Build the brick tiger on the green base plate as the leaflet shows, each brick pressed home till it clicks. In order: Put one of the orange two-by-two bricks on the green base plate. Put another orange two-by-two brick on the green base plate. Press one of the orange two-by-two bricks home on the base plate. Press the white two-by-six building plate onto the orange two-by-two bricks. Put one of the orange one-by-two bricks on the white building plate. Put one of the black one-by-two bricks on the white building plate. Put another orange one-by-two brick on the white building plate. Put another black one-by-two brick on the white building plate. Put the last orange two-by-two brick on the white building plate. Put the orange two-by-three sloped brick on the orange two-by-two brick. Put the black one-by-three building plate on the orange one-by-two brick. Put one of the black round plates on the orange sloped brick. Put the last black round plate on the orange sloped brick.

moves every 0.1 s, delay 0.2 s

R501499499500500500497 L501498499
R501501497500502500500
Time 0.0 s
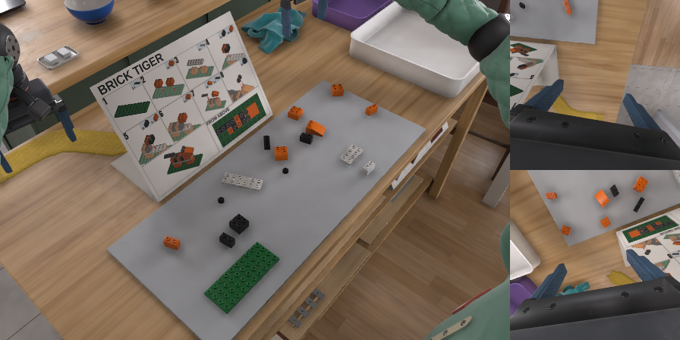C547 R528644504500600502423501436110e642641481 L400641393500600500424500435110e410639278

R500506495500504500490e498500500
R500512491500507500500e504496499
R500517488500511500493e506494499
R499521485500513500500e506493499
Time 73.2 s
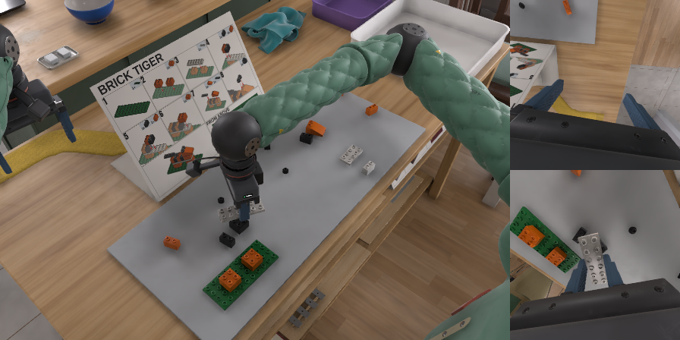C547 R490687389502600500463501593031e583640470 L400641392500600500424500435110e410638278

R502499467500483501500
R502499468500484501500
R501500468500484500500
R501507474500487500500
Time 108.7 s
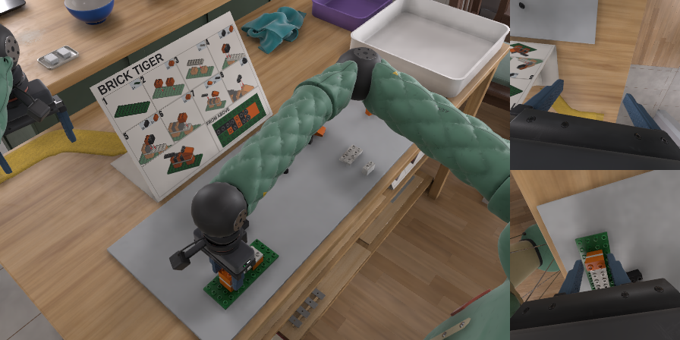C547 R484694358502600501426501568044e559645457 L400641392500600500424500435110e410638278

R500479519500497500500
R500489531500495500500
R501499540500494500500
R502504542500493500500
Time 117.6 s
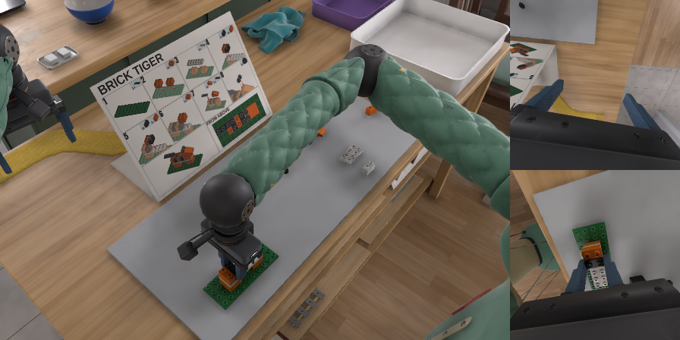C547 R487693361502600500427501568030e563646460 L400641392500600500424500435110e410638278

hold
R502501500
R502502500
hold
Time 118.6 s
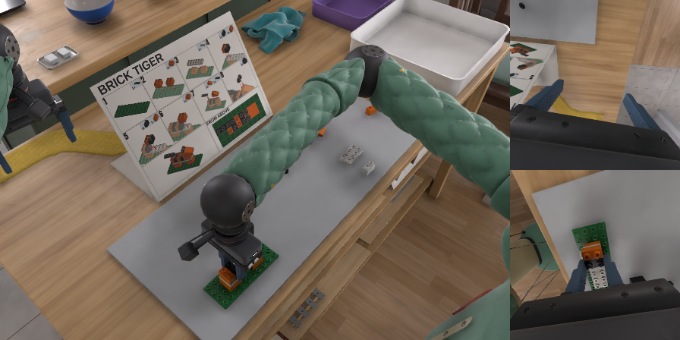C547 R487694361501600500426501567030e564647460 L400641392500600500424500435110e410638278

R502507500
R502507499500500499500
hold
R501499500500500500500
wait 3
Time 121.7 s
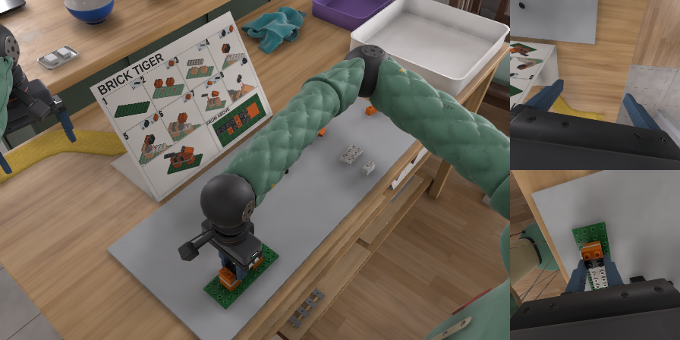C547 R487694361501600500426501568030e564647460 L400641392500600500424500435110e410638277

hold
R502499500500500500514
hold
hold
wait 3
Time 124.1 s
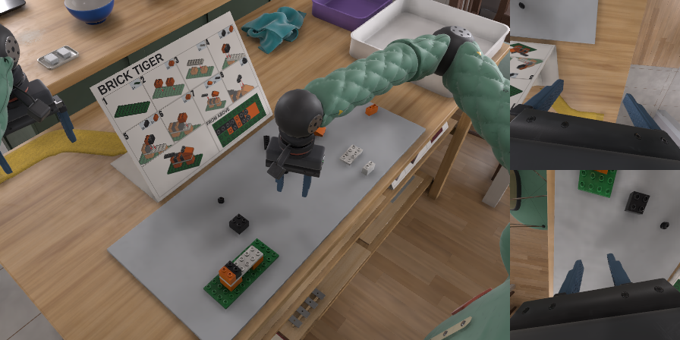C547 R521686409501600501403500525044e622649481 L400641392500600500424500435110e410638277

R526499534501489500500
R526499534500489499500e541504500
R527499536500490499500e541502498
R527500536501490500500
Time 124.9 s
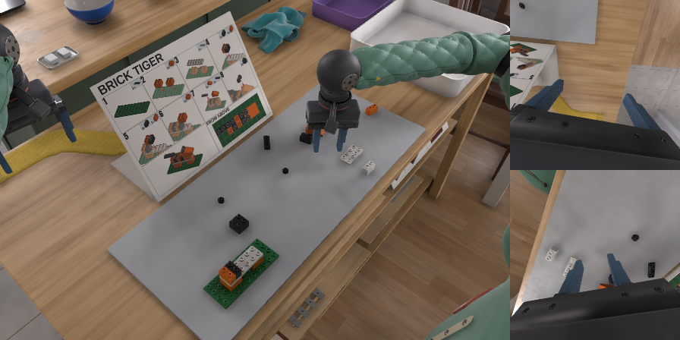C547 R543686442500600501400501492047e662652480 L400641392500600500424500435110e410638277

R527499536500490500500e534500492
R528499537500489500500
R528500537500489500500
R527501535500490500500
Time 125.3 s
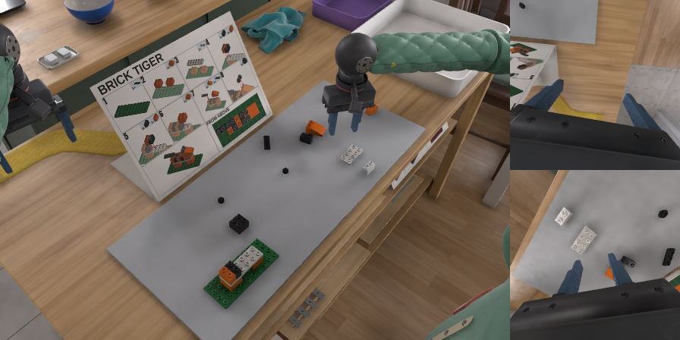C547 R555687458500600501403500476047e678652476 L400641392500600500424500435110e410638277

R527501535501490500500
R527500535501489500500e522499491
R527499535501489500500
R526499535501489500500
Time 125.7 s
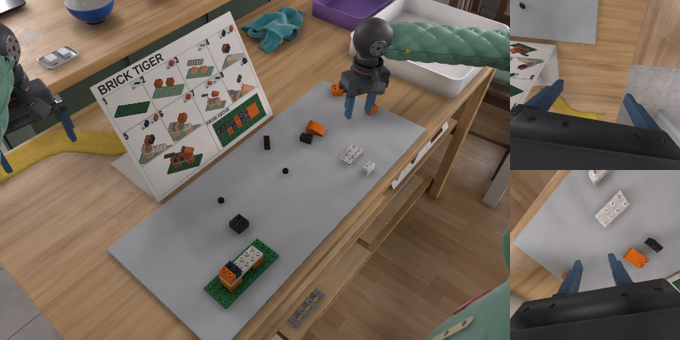C547 R566688474500600501408500460047e691653471 L400641393500600500424500435110e410638277

R524502534500490499500
R519510527500492499500
R513518517501495500500
R507517508501498500500
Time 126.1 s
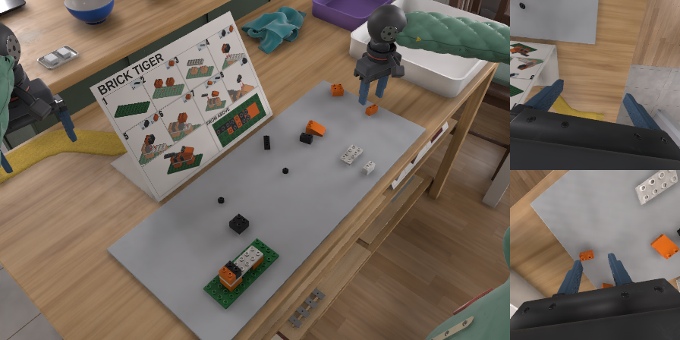C547 R576690489500600501415500447047e700653467 L400641393500600500424500435110e410638277

R502511502
R499505499
hold
hold
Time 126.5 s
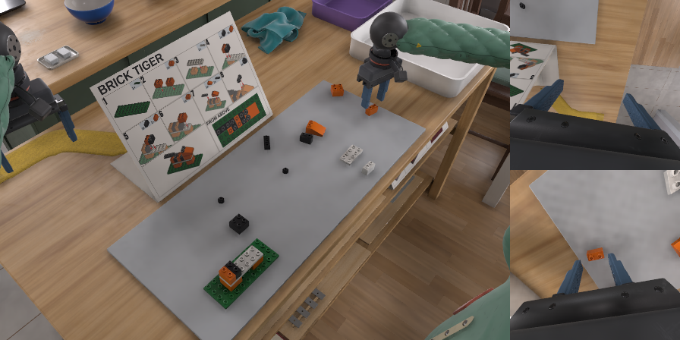C547 R578696491500600502416501445047e702655466 L400641393500600500424500435110e410638277

hold
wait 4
R499500498
R499502498500499500500
R500504498
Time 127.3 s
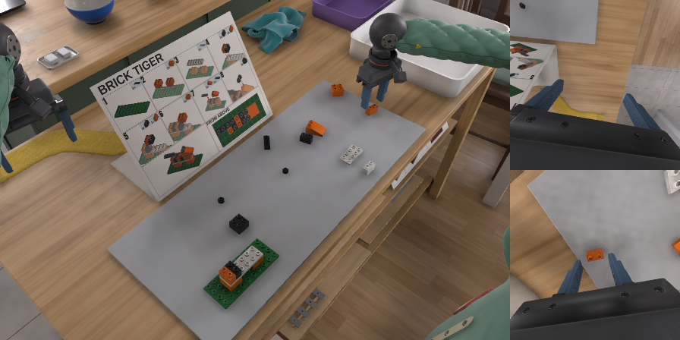C547 R578696491500600502416501445047e701655466 L400641393500600500424500435110e410638277

R500506498
R500508499
R500508499
R500505499
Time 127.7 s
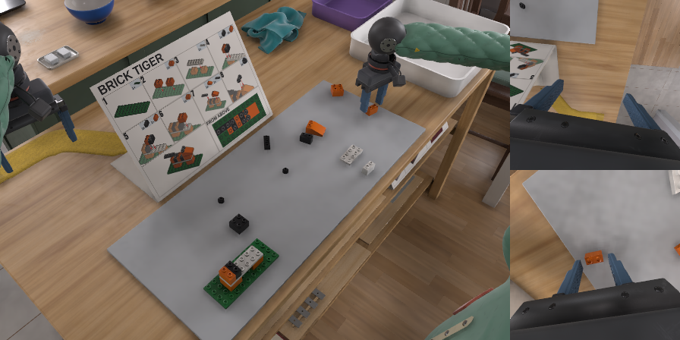C547 R578700491500600502417501444047e701656466 L400641393500600500424500435110e410638277

R500502499
R500500499
hold
hold
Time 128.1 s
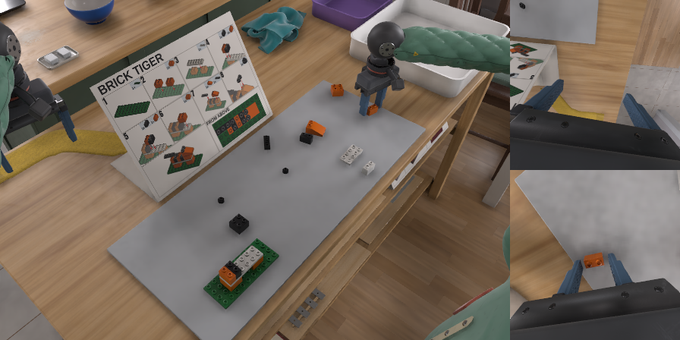C547 R578702491500600502417501445047e702657466 L400641393500600500424500435110e410638277

R500498498500500500471
hold
hold
hold
hold
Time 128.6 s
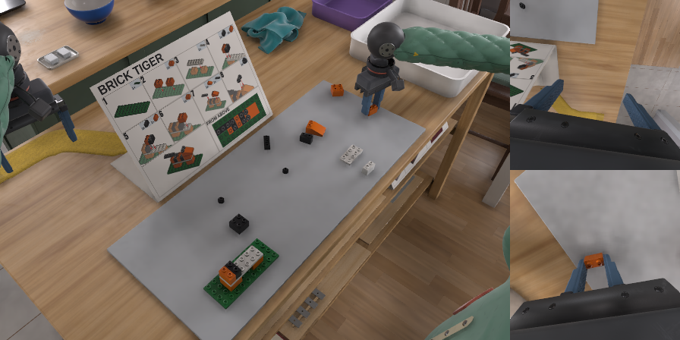C547 R578702491500600501417501445030e702657466 L400641393500600500424500435110e410638277

hold
R500490500e495496503
R500480500
R499469498 L500499498
R497464493500502500500
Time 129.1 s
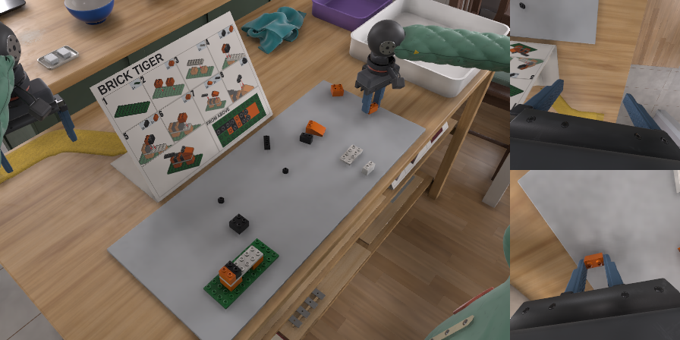C547 R578698491500600501417501445030e701655466 L400641393500600500424500435110e410638277

R488473480500506500500
R478487466500509500500
R473494460500511500500
R472496459500512500500e470498514
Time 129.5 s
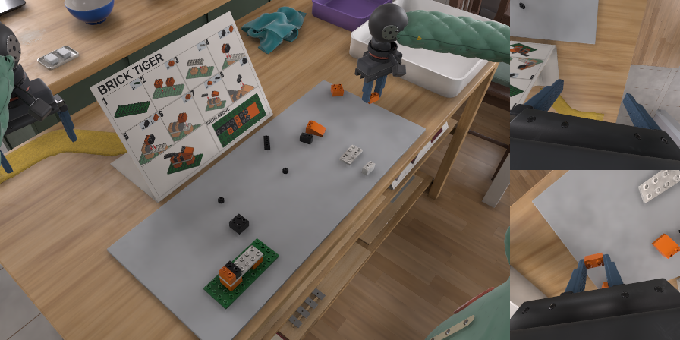C547 R573687483500600502413501452030e697653468 L400641393500600500424500435110e410638277

R473496460500512500500
R474495460500511500500
R473496460500511500500
R474497461500511500500
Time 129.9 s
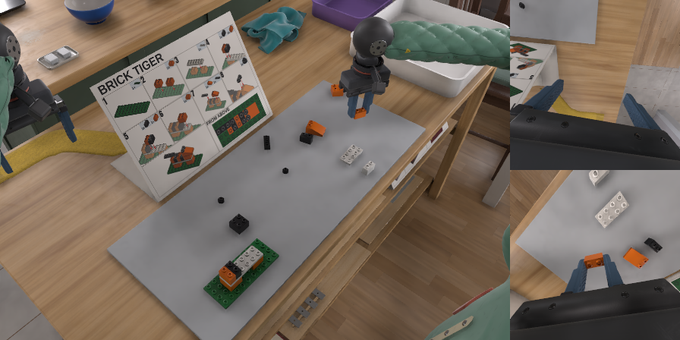C547 R562686467500600502406501466030e688652472 L400641393500600500424500435110e410638277

R474497461499512501500
R474497460499512501500e462497511
R473498461500512500500
R472498461500511500500
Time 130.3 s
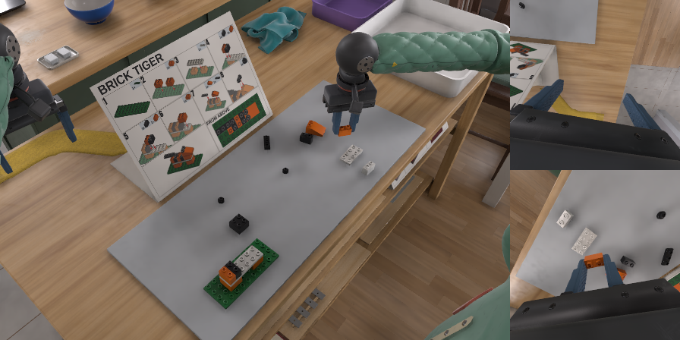C547 R549685448501600502401501486030e669651478 L400641393500600500424500435110e410638277

R473498463500511500500
R474497463500512501500
R473498461500512501500
R473499461499511500500e452499503
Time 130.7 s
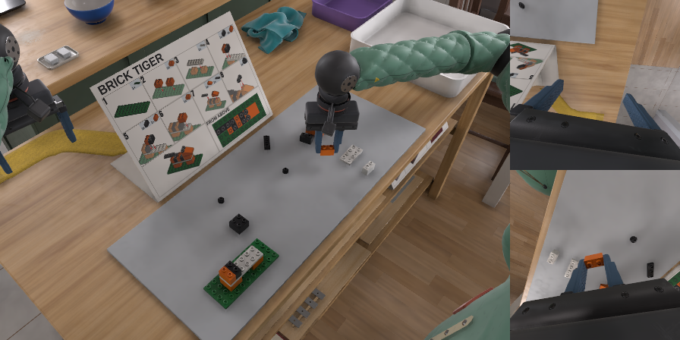C547 R536685431501600502400501504030e650650481 L400642392500600500424500435110e410638277

R474499462499511500500e453497501
R474499462500512501500e452499499
R474499462500512501500e452498497
R474500461500512500500e448499494
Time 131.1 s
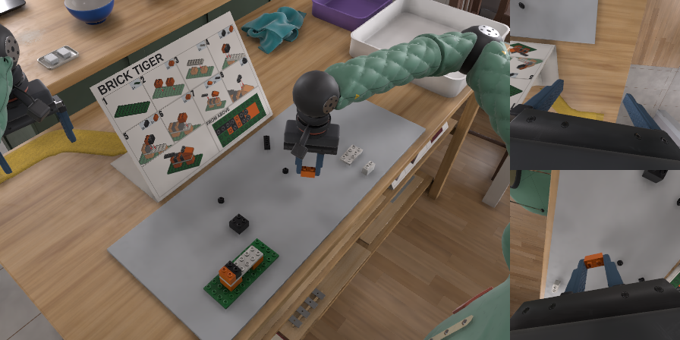C547 R524685414501600502402501522030e628648482 L400641392500600500424500435110e410637277

R473499462500512500500e448499492
R473497461500512501500
R473497461500512501500
R474498462499511500500
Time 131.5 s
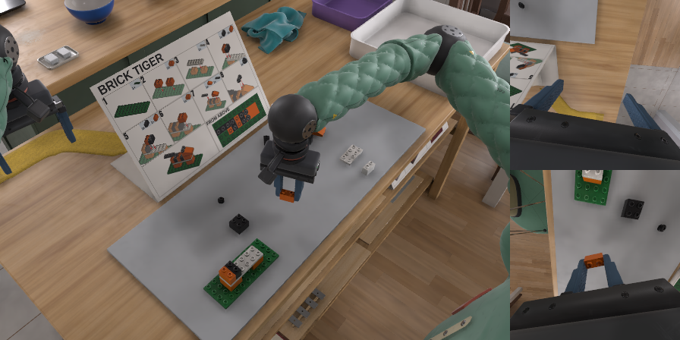C547 R512685397502600502408501540030e605646478 L399641392500600500424500435110e410638277

R474498462499511500500
R474498462500512501500
R475498462500512501500
R476499462500511501500
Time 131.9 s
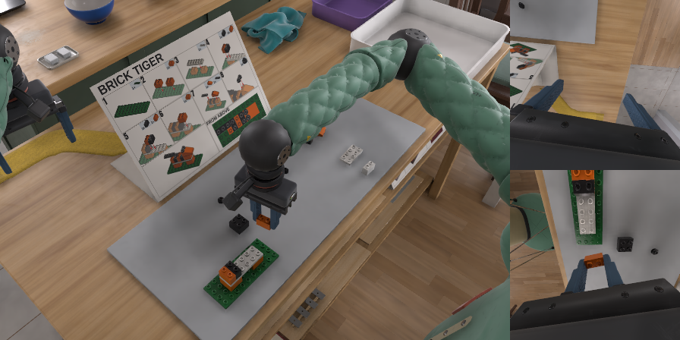C547 R500685380502600501417501556030e584644471 L399642392500600500424500435110e410638277

R480506469500509501500
R486513477500507500500e476507488
R493514488e487508493
R499512497
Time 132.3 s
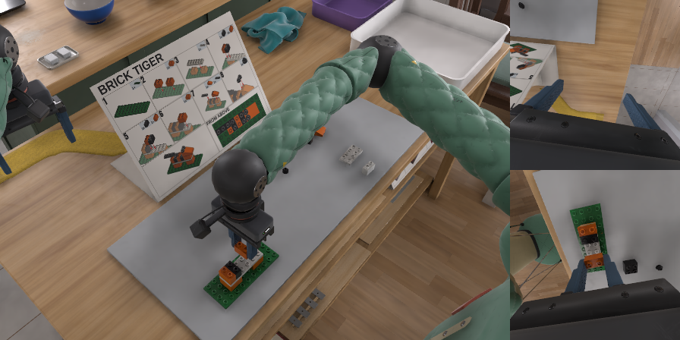C547 R491687367502600501425501566030e571643464 L399642392500600500424500435110e410638277

R502507500
hold
hold
hold
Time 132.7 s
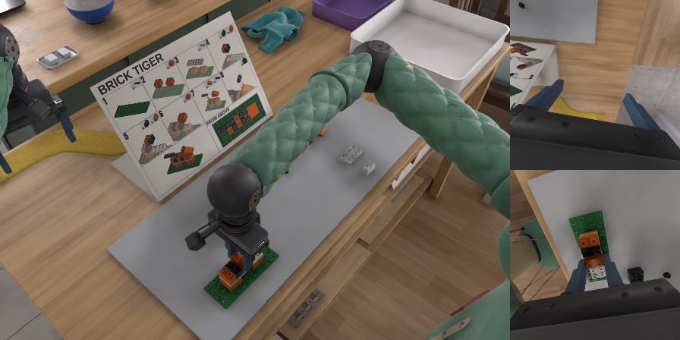C547 R490691365502600501426501568030e568645462 L400641392500600500424500435110e410638278

hold
hold
R502499501
R503499501
hold
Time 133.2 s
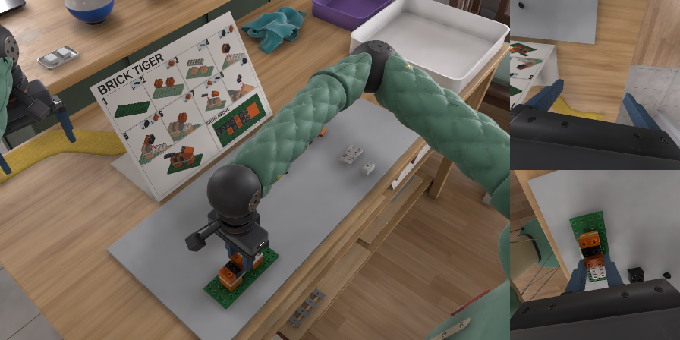C547 R490691365502600501426501567030e568645462 L400642392500600500424500435110e410638278

hold
hold
R500500498
R499500497
R499500498
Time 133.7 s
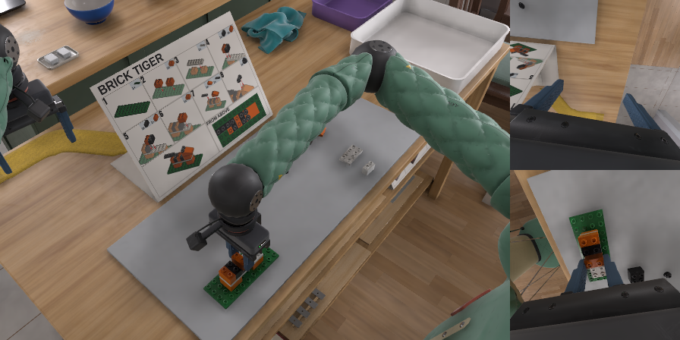C547 R491692365502600501426501568030e568645462 L400641392500600500424500435110e410638278

R500499499
hold
hold
hold
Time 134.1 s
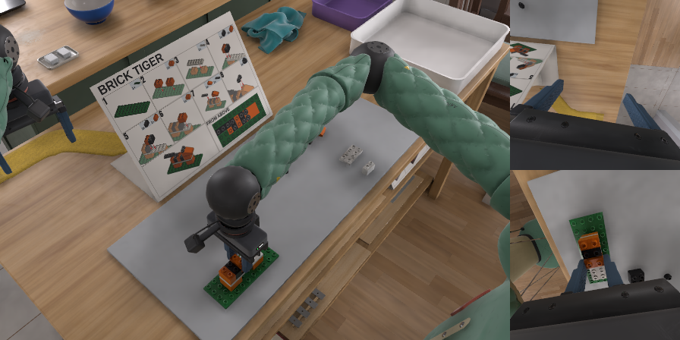C547 R490692365502600501426501568030e567646462 L400641392500600500424500435110e410638278

R502501499
R502504499
R502506500
R501506500
R501505500
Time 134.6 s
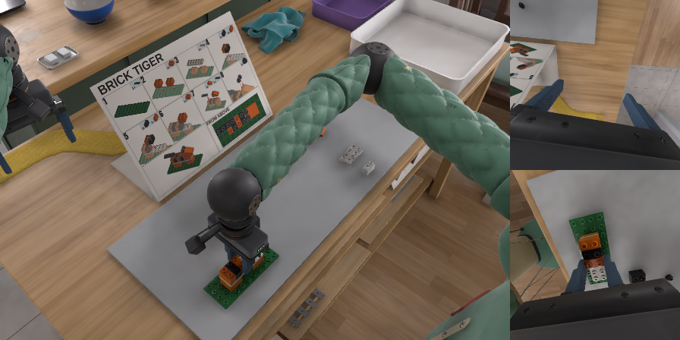C547 R490693365502600501426501568030e567646462 L400641392500600500424500435110e410638278

R501506500500500500500
hold
R501507500
hold
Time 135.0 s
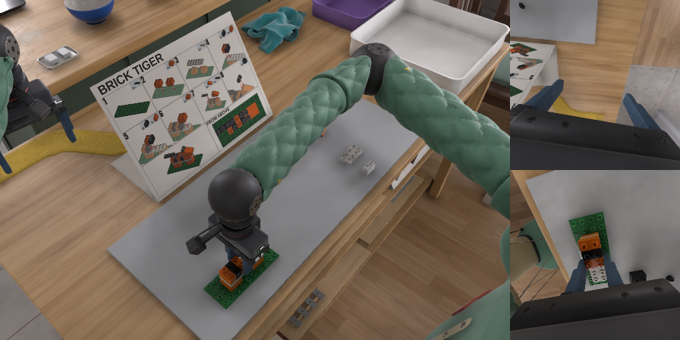C547 R490694365501600501426501568030e567647462 L400641392500600500424500435110e410638278

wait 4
R501506500
R501504500
R501503500
R501501500
R501500500
R502499500
R502498500
hold
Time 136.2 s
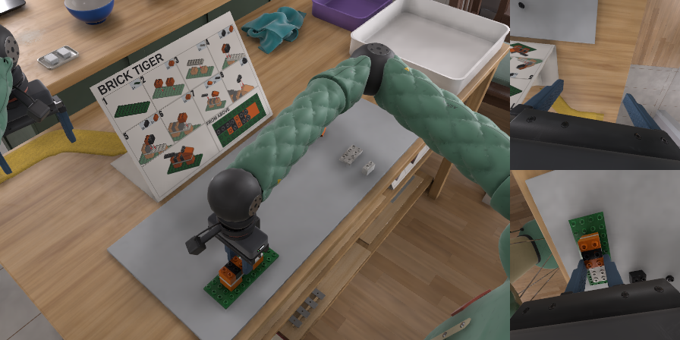C547 R490694365502600501426501567030e567647462 L399642392500600500424500435110e410638278

hold
hold
hold
R501500500
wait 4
R502499499500500500515
R502499499500500500514
hold
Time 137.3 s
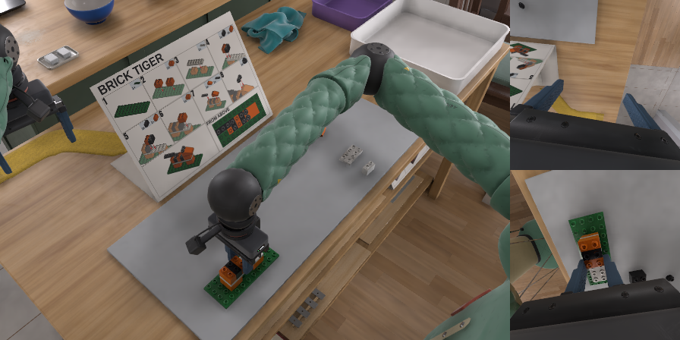C547 R490694365502600501426501568030e567647462 L400641392500600500424500435110e410638278

R501499500
hold
hold
hold
hold
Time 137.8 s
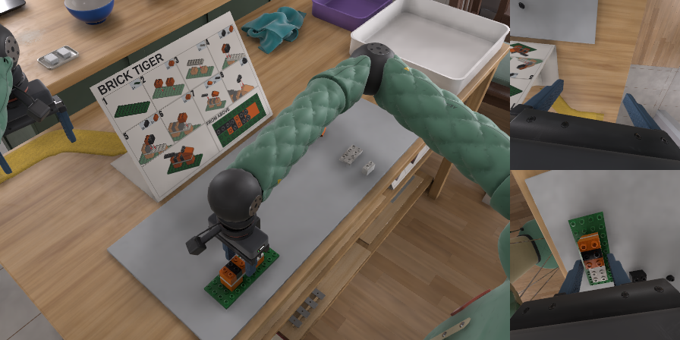C547 R490694365502600501426501568044e567647462 L400641392500600500424500435110e410638278

R501491500
R502483501
R505479509
R510479519500499500500
R514487531500498500500
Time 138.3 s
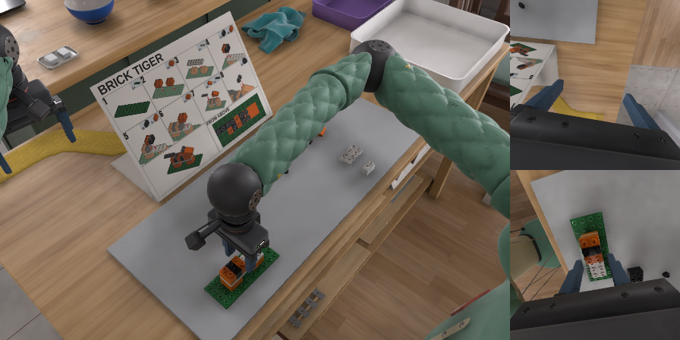C547 R491688366502600501426501567044e569644463 L399641392500600500424500435110e410638278

R517497538500497500500
R518501540500497500500
R519500540500497500500
R520500539500497500500
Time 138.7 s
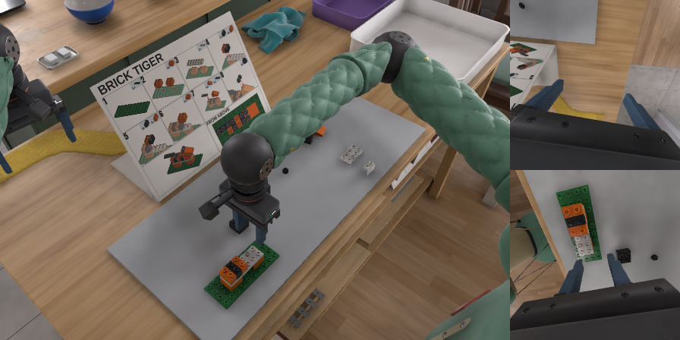C547 R497686382502600501424501565044e584644471 L400641393500600500424500435110e410638278

R520500539500497500500
R519500540500497500500
R518499540500497500500
R517499540501497500500e536502508
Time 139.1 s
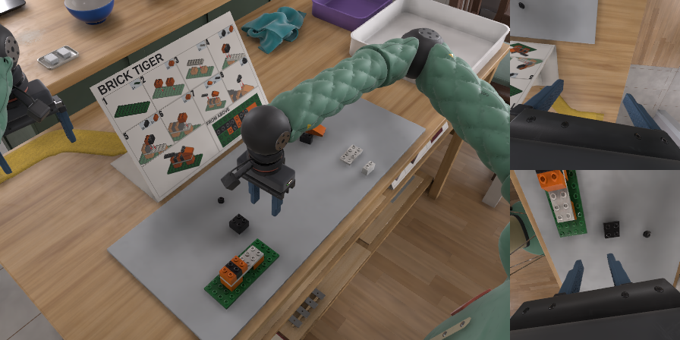C547 R505686399501600500421501561044e602647477 L400641392500600500424500435110e410638277

R517500540501497500500
R518501541500497500500
R518502540500497500500
R518501541500497500500
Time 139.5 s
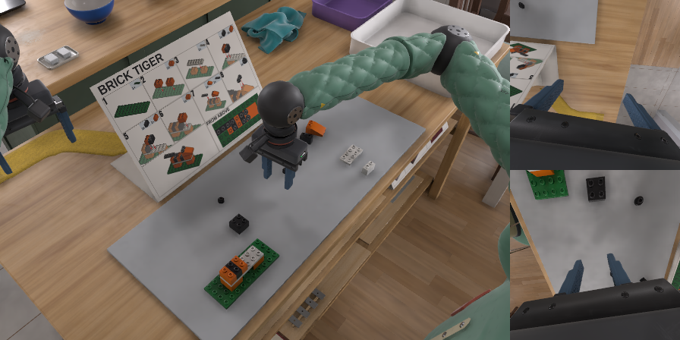C547 R511687415501600501418501557044e615647480 L400641392500600500424500435110e410639278

R518500541500497500500
R518500540501497500500
R517500539501497500500e527501500
R518499541500497500500
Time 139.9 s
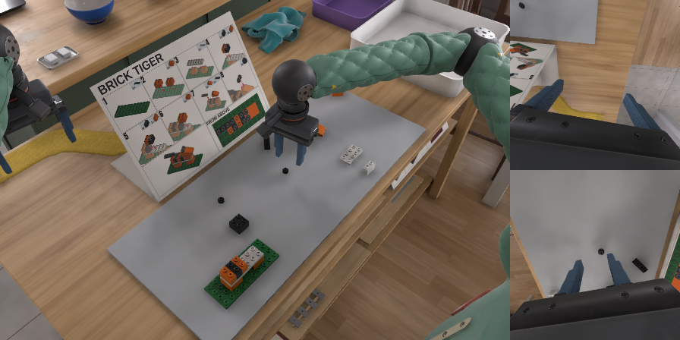C547 R519688436501600501415501553044e635650482 L400641392500600500424500435110e410639277

R518498541500498500500
R519499540500498500500
R519501538501497500500
R515509529501498500500
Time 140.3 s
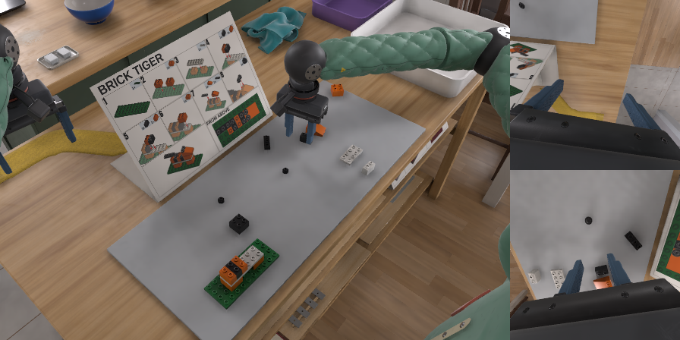C547 R527688454502600500413501549044e649650481 L400641392500600500424500435110e410639278

R510517520500498500500
R505517509500499500500
R502513503
R501506499
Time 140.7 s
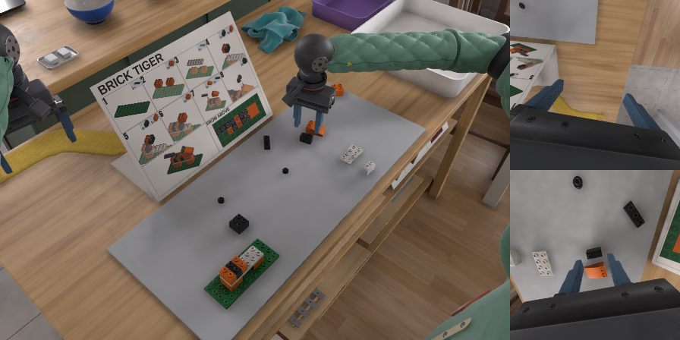C547 R531694464501600501412501547044e655654481 L400641392500600500424500435110e410639278

hold
hold
hold
hold
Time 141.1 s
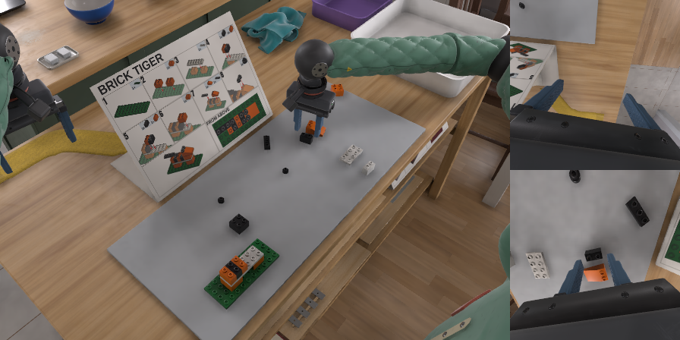C547 R531696464501600501412501547044e656655481 L400641392500600500424500435110e410639278

hold
R500499499
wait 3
R501500499
R501503499
R502506499
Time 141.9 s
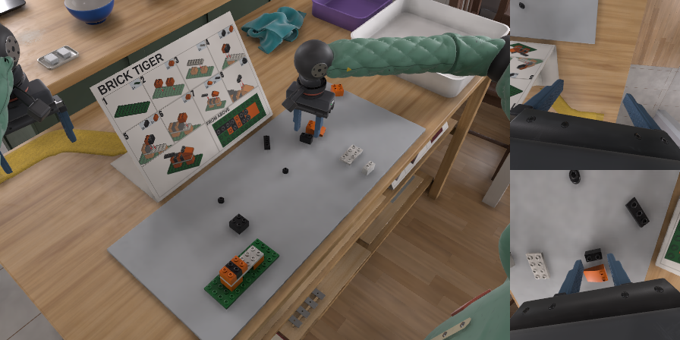C547 R531696463501600501412501547044e655655481 L400641392500600500424500435110e410639278

R502507499
R501507499
R500506499
R500505499
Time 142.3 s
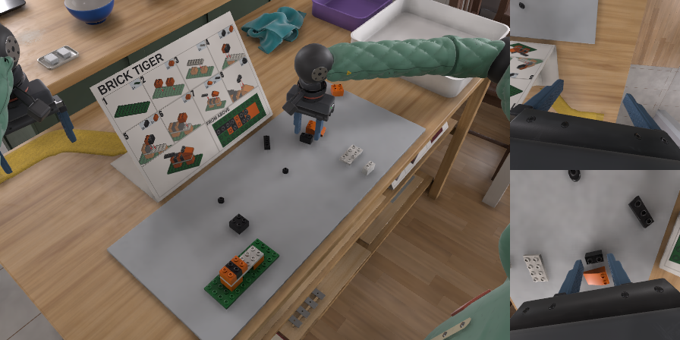C547 R532699463502600501412501547044e656656481 L400641392500600500424500435110e410639278

R500502499
R501500499
R501499499
hold
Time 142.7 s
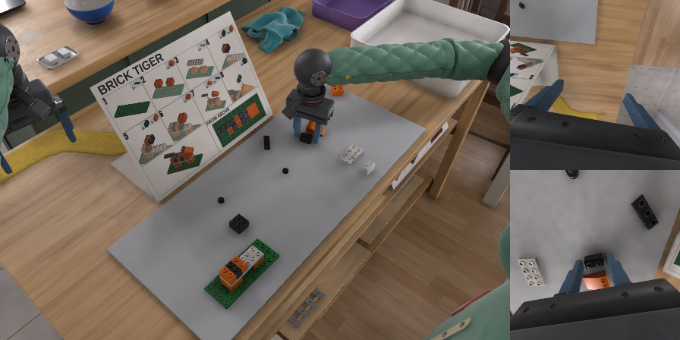C547 R531701463502600501412501547044e656657481 L400641392500600500424500435110e410639278

hold
R501499499500500500474
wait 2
R501498500
hold
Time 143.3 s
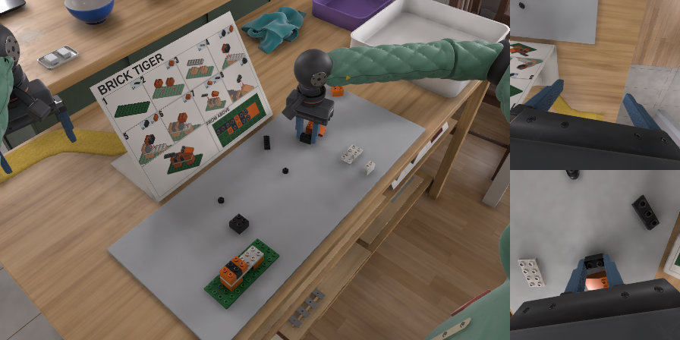C547 R531702463502600501412501547030e656657481 L400641392500600500424500435110e410639278

hold
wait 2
R500491499
R500482499
R500472499
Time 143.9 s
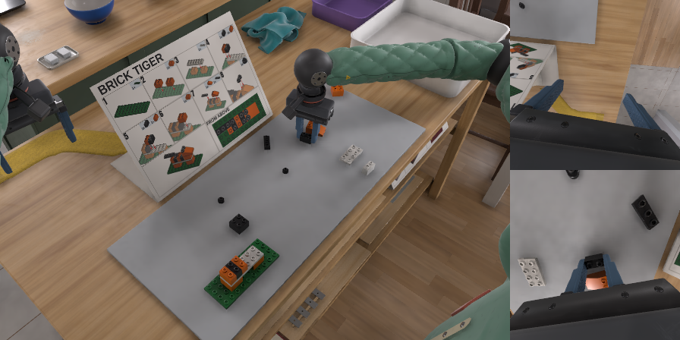C547 R531700463502600501412501547030e655657481 L400641392500600500424500435110e410639278

R499465496
R493471481500501500500
R487484467500503500500e475494503
R483492460500503500500e469495503 Le501500505
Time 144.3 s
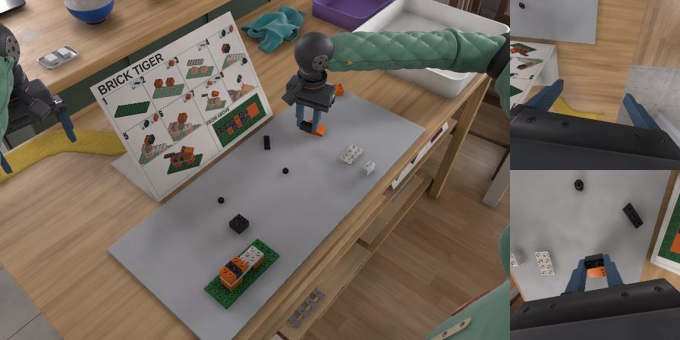C547 R530688460501600501412501548030e652652481 L400641392500600500424500435110e410639277

R483496460500503500500e467499502
R484497459500503500500e466501501 Le500506509
R485494459500503500500e467498501
R486497459499503500500e468498500
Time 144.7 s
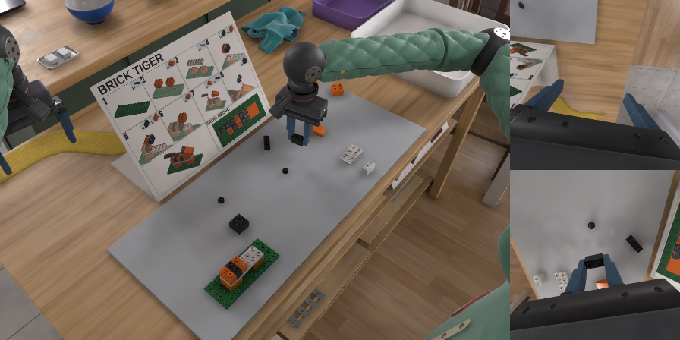C547 R522686442502600502415501552030e640649482 L400641392500600500424500435110e410639278

R485496458499503501500e466499499
R485496460500503501500
R484497459500503500500
R484498460500503500500
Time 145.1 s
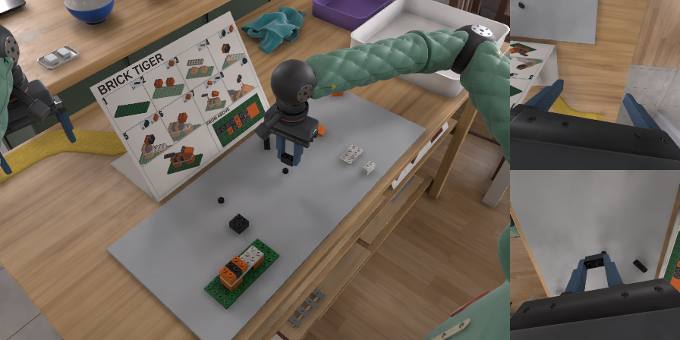C547 R515685423501600501417500556030e625647481 L400641392500600500424500435110e410639278

R484498459500503500500
R485498460499503500500
R486498461499503500500
R485498460500503501500e461498490
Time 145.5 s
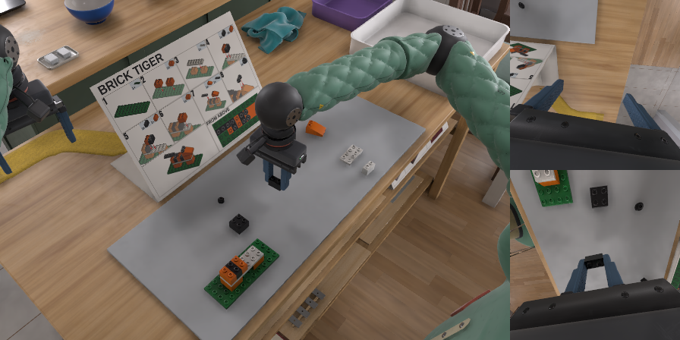C547 R508684406502600501420501560030e608646479 L399642392500600500424500435110e410639278

R484498459500503501500e460495488
R484497459500503500500e458498486
R485498458500503500500e459499485
R486499459500503501500
